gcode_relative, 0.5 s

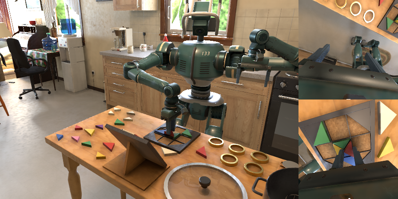R 453 0 47, 0 0 -100, 98 -18 0, 28. L 255 318 282, 0 0 -100, 0 -100 0, 110. Base. Camera 1368 364 590, -82 -44 -36, -46 89 -1

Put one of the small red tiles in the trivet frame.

T1 G91 G1 X0.1 Y0.1 Z-8.7 A0.0 B0.0 C0.5 S25.8
